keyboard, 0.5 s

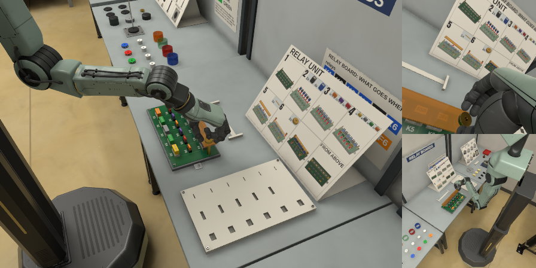R 19 691 682, 0 100 -1, 99 0 12, 27, tips 20 33 148, 31 79 150, 8 80 149, -14 48 80. Base. Camera 784, 0 71 71, 100 1 0

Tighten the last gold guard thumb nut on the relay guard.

> q35 x1
